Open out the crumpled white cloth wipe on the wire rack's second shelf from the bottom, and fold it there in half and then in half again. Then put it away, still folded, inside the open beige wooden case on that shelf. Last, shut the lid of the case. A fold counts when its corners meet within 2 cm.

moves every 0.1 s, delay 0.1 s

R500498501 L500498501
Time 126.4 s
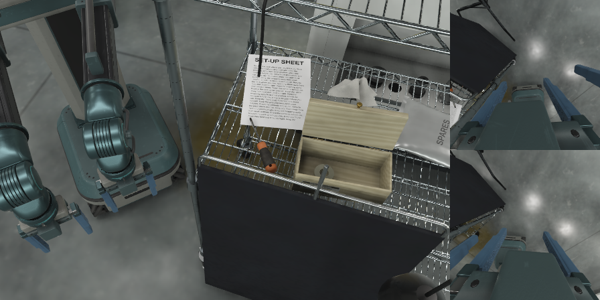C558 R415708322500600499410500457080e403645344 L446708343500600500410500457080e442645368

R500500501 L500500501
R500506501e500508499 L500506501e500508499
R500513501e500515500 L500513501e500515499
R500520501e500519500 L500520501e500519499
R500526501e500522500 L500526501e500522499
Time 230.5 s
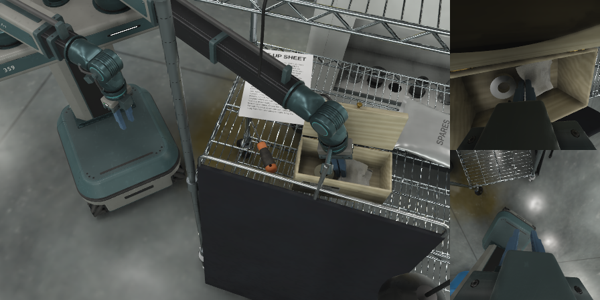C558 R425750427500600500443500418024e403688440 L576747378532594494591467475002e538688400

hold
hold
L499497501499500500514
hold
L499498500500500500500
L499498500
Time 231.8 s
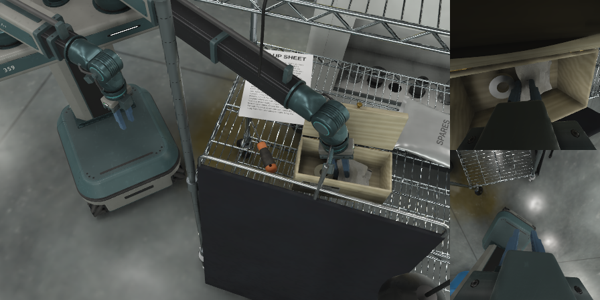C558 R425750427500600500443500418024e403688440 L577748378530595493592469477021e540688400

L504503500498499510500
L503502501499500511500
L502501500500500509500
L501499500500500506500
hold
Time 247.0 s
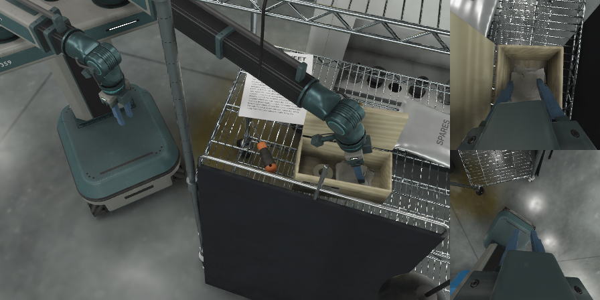C558 R425745427500600500443500418024e404682440 L587741377538593497490501401050e546682397

L499497502498493499460
L500496502495486498460
L501495503492479497460
L502494504489473496500
L503493503488471495460
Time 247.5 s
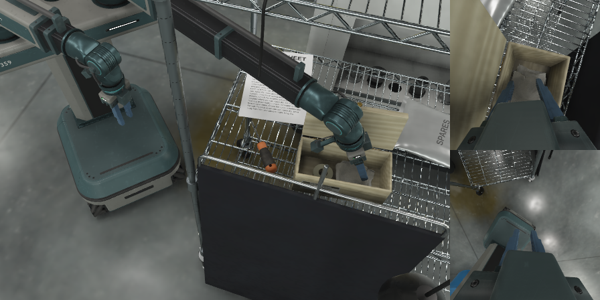C558 R425745427500600500443500418024e404682440 L588740378541591498515492401040e544682397

L503493503488472495467
L502493504487472495500
L502492504486472495500
L502492504486472494500
L502492504485472494500
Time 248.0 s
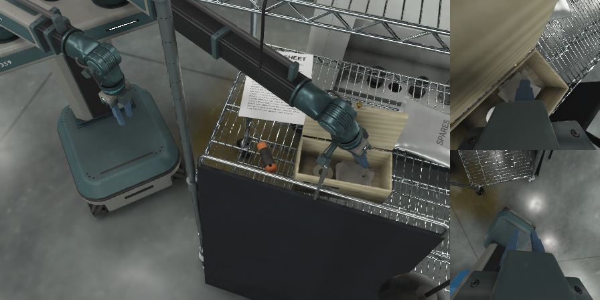C558 R425745427500600500443500418024e404682440 L590737380550587501561466428000e541682397

L502492504485473494500
L502492504485473494500
L502492503484474494500
L503492503484475494500
L502493503487480495500
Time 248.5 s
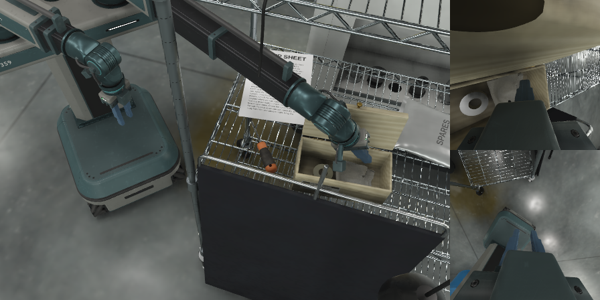C558 R425745427500600500443500418024e404682440 L591734382557582504580445479000e538682397

L501494503491486496500
L500496502495493498500
hold
hold
hold
R499504501e500505500 L499502501e500505499
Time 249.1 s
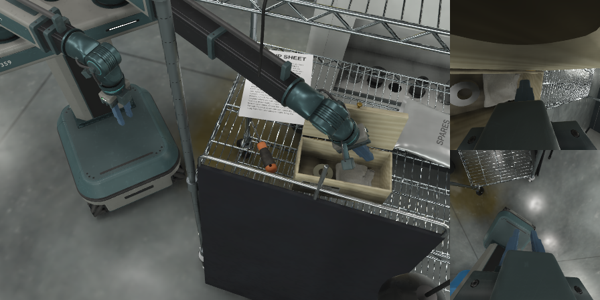C558 R425745427500600500443500418024e404682440 L592733382560580505580440500000e537682398

R499512501e500513500 L499510501e500513499
R499520500e500519500 L499519500e501519499
R499525500e501522500 L499524500e503522499
R499527500e501522500 L499526500e504522499
R500526501e501521500 L499524501e503521499
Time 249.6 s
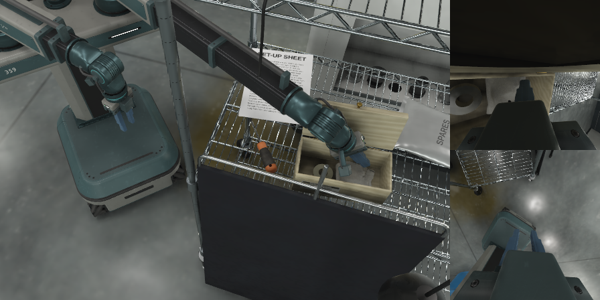C558 R425754427500600500443500418024e403690440 L592742382559581505581441500000e537690398

R500525501e501522500 L499522501e500522499
R499520500e500521500 L499516501e497521499
R499510500 L499507500e497511499
hold
hold
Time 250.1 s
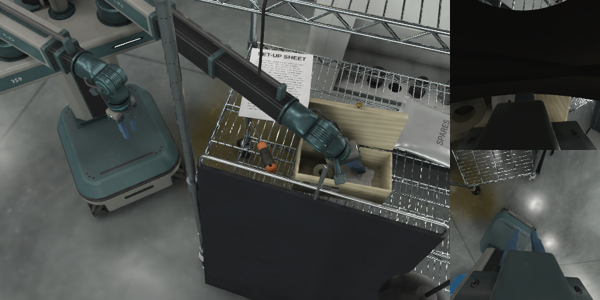C558 R425763427500600500443500418024e404700440 L592750382560580505580440500000e537700398

hold
hold
L502498500
L504498499
L506499499
L507499499500499500500
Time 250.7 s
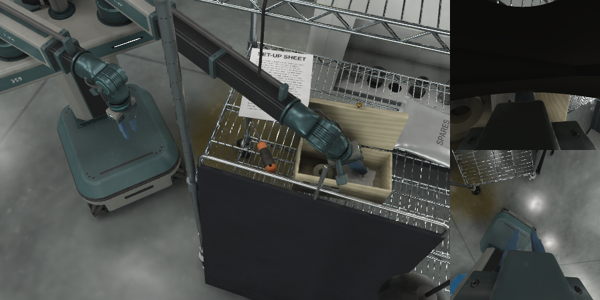C558 R425763427500600500443500418024e404700440 L593750382560580505580440499000e538700397

L507498499
L505499499
hold
hold
hold
L503499500
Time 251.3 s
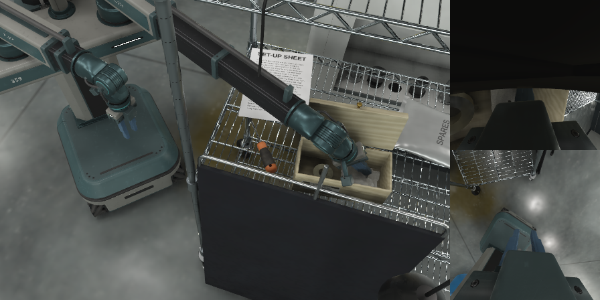C558 R425763427500600500443500418024e404700440 L595750382560580506580440500000e540700396

L506499500
L508499499
L509499498500501500500
L508499499
L506499499
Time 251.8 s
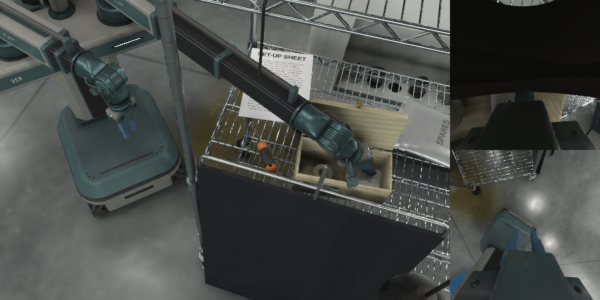C558 R425763427500600500443500418024e404700440 L599750381560580505580440499000e543700395

hold
hold
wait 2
L500495500499500497500
L499491500500500494500
L495487500500500492500
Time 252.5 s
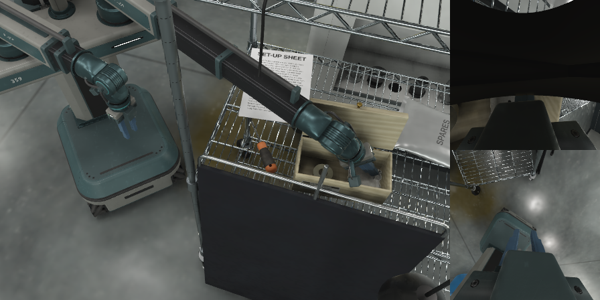C558 R425763427500600500443500418024e404700440 L600750381561579505579439500000e544700395

L491485500500500492500
L490487501500500493500
L493490501501500495500
L496494500
hold
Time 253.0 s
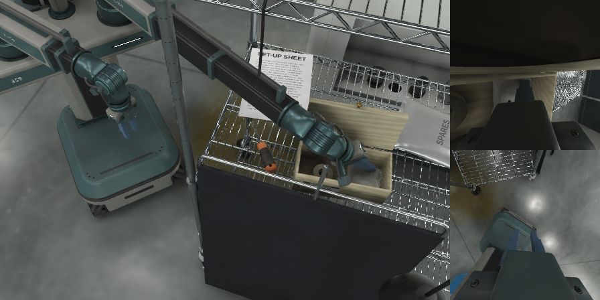C558 R425763427500600500443500418024e404700440 L597745381571571506571429499000e536700396

hold
hold
L501498500
L503498499
L505499498501500501500
L506499498502500501500
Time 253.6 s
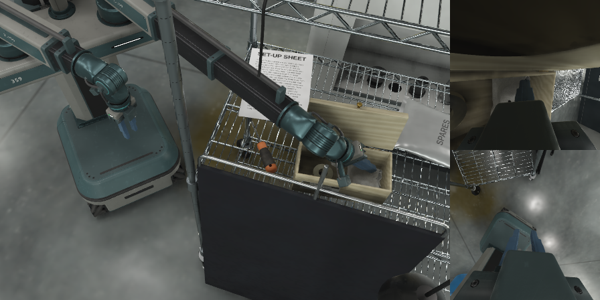C558 R425763427500600500443500418024e404700440 L597745380571570506571429499000e536700395

L506501498501500502500
L505502499501500503500
L503504500501500504500
L502505500500500505500
L502506501500500506500
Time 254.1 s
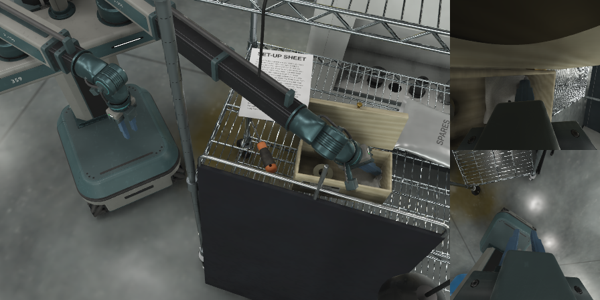C558 R425763427500600500443500418024e404700440 L601747379567574508574433497000e541700393

L501506503500499506500
L500504505501499505500
L500501507502499503500
L501499507502499501500
L501498506502499500500
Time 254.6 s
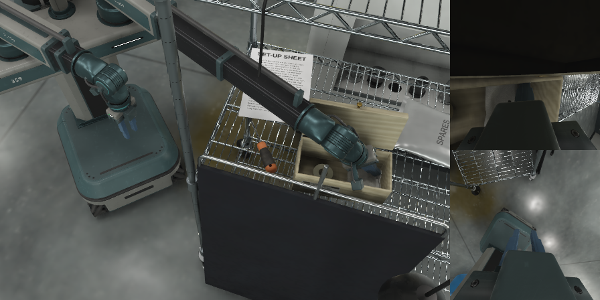C558 R425763427500600500443500418024e404700440 L602750381560579510580440497000e546700393

hold
hold
hold
L500499503501500501500
L501499504502500502500
L501499504502500501500
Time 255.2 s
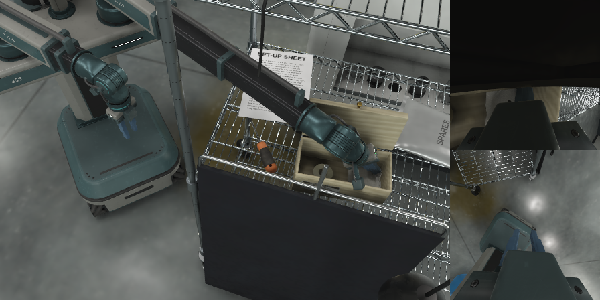C558 R425763427500600500443500418024e404700440 L602750382559580512580440496000e547700393

L500498503
L500494502501500497500
L499490501501500494500
L494486499499501492500
L488485496498502491500
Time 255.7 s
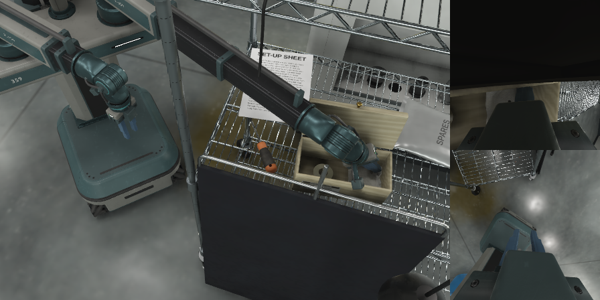C558 R425763427500600500443500418024e404700440 L602749383562577513578438495000e546700393

L484486496497502491500
L483487496496502492500
L486490498
L492494499499500498500
L497496500500500499500
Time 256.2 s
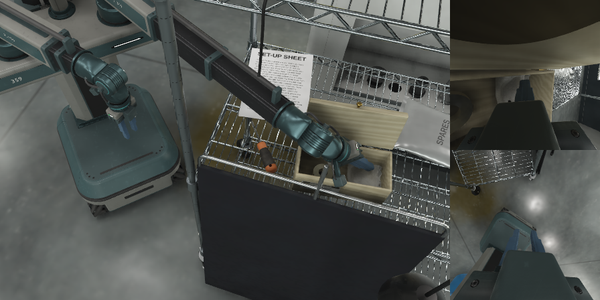C558 R425763427500600500443500418024e404700440 L595743381573568507569427496000e533700395

hold
hold
L506504501500499504500
L512510501500499508500
L512512501500499509500
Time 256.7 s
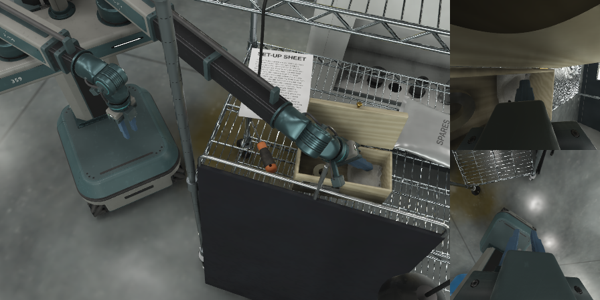C558 R425763427500600500443500418024e404700440 L595744381572569508570428496000e534700395

L506511500499500509500
L501508500498500508500
L499506501498500506500
hold
L498499500
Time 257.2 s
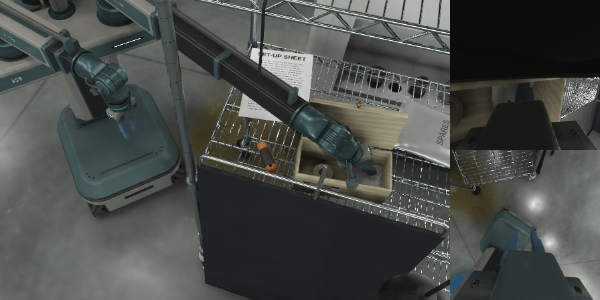C558 R425763427500600500443500418024e404700440 L599750381560579507580440498000e543700395

L495498500
L491498500499501500500
L488498501
L488498501
L488498500499500500500
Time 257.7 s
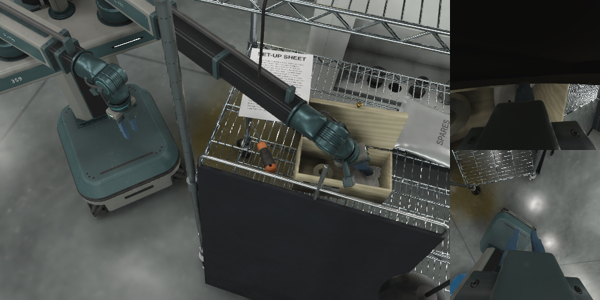C558 R425763427500600500443500418024e404700440 L596750381560580505580440498000e541700396

L489498500
L492498500499500500500
hold
L498493501500500497500
L498488501500501493500
